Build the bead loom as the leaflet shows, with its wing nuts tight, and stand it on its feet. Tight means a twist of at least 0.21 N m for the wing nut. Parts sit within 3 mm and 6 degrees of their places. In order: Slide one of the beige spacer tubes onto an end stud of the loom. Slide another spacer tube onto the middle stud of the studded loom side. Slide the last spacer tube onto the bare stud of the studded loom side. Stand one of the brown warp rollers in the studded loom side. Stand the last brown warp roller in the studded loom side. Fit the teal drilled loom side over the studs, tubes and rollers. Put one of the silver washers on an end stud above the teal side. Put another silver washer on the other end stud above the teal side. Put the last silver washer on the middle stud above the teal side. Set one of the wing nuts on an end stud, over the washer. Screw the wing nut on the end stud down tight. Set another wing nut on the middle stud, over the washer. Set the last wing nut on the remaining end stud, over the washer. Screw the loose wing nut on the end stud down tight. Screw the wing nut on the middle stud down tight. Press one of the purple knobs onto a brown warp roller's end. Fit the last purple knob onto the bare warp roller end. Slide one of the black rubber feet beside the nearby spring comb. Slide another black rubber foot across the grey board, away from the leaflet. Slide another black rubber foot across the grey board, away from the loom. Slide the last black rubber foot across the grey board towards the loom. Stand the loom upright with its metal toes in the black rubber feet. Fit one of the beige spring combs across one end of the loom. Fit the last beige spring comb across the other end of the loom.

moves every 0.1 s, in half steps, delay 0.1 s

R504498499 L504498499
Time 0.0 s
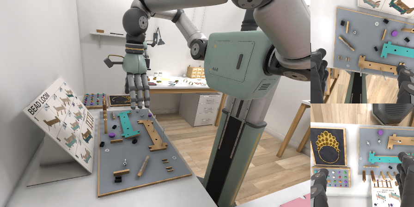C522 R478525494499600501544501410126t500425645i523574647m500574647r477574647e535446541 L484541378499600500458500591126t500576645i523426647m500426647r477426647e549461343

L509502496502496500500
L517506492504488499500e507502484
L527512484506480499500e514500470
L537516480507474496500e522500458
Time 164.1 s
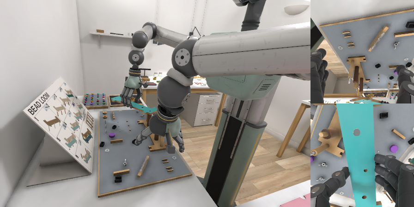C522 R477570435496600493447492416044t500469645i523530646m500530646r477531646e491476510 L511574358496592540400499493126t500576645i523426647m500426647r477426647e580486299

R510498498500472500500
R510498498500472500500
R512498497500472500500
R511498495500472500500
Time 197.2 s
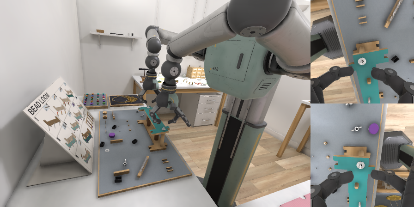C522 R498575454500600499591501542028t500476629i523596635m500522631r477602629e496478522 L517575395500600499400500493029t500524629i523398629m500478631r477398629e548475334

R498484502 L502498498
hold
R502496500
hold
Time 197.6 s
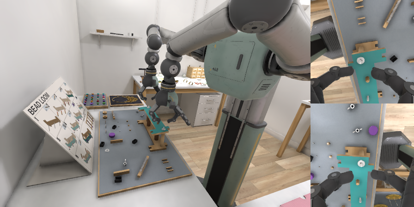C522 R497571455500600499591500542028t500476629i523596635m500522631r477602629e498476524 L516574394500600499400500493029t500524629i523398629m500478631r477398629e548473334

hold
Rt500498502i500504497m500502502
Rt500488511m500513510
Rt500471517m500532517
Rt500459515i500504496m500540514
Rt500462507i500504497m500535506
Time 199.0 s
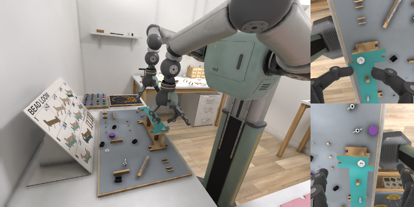C522 R497571455500600499591500542126t500424645i523603629m500573647r477602629e498476524 L516574394500600499400500493029t500524629i523398629m500478631r477398629e548473334

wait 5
R497498488500502500500t500504500m500497500 L507498492504498501500
R491498477500504500500t500508500m500493500 L510496481509496502500
R484500463500508500500t500510500m500490500 L512496469513494503500
R480500453500510502500t500511500m500490500 L516494460519490504500
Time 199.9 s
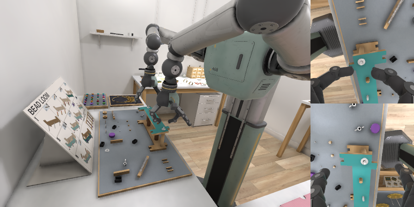C522 R495571452500600499592500540121t500429645i523603629m500568647r477602629e496476521 L517574392499600504400499491029t500524629i523398629m500478631r477398629e550474330

R475502444502512502500t500510500m500490500 L519494455524488505500
R472502439500514500500t500508500m500489500e475490434 L522494452524488505500
R470502437500514500500t500506500m500489500 L522492450526488505500
R468500437500512500500t500506500m500489500 L522492450526486505500
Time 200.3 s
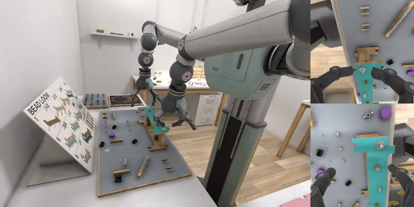C522 R489572439500600500595500531097t500440645i523603629m500555647r477602629e491474509 L521573383494598520402498483029t500524629i523398629m500478631r477398629e563478313

R467500435498512500500t500507500m500489498 L520494453524488505500
R470502437498512502500t500508499m500489493 L518496459521490504500
R471506441500510502500t500508500m500489489 L514498472517492502500
R469508441500508500500t500509499m500490486 L508496482511494502500
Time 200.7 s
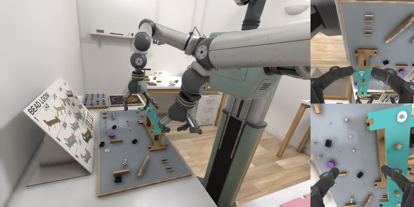C522 R481573424500600500598500521072t500448645i523603629m500538641r477602629e487474492 L525572373489592537404499473029t500524629i523398629m500478631r477398629e585485296

R466510440498506500500t500509496m500490490 L504496491
R468514439498504500500t500509493m500490495e495506431
R470516439t500509490m500490498
R472516437t500509487m500494499
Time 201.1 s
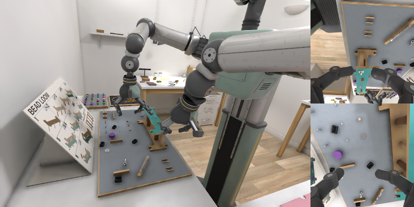C522 R474576410500600500598500518049t500460639i523603629m500526631r477602629e486476477 L525571372488592538404499472029t500524629i523398629m500478631r477398629e587485295

R472518439t500510490m500496500
R473520440t500509494m500498500
R473522440t500507498
R471522443t500506500
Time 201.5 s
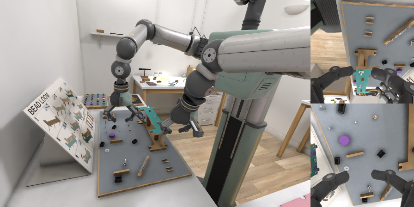C522 R468580398500600500598500518035t500470629i523603629m500523631r477602629e486479466 L525571372488592538404499472029t500524629i523398629m500478631r477398629e587485295

R473524451t500506500
R476528458t500504500
R481532469
R484534481
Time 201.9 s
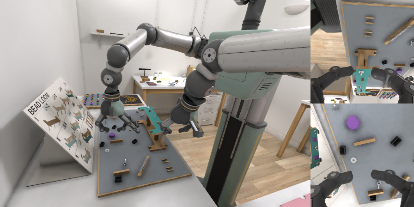C522 R462587387500600500598500518029t500476629i523603629m500522631r477602629e490486450 L525571372488592538404499472029t500524629i523398629m500478631r477398629e587485295

R483534489
R486532493
R490532494
R491530496
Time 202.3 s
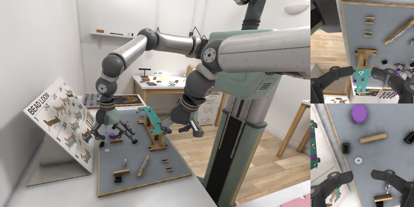C522 R458594384500600499598500518029t500476629i523603629m500522631r477602629e491491445 L525571372488592538404499472029t500524629i523398629m500478631r477398629e587485295

R496528499
R498526500
R498524502
R498520502
